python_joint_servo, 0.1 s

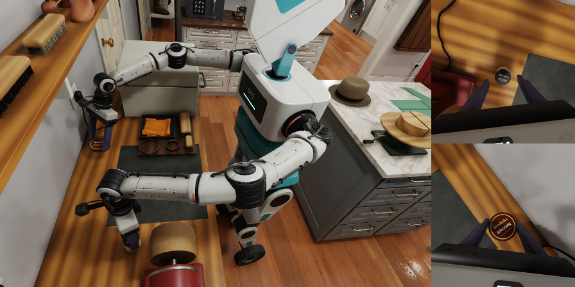R joints 93 17 -109 42 -69 61 -14, 704 -160 85, 28 20 -94, 58 -81 0, 81. L joints 100 27 -116 56 109 -78 37, 607 263 87, 0 0 -100, 23 -97 0, 80. Torso joints 399. Base. Camera 529 623 830, -29 -65 -71, -95 30 11
right.servo_j([1.627, 0.290, -1.907, 0.732, -1.210, 1.060, -0.240])
right.gripper.move(0.081)
left.servo_j([1.739, 0.478, -2.016, 0.974, 1.909, -1.359, 0.653])
left.gripper.move(0.080)
torso.move(0.399)
base.move(0.000, 0.000, 0.000)

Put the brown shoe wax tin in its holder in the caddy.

right.servo_j([1.660, 0.336, -1.919, 0.852, -1.228, 1.045, -0.185])
right.gripper.move(0.070)
left.servo_j([1.743, 0.481, -2.017, 0.982, 1.907, -1.357, 0.658])
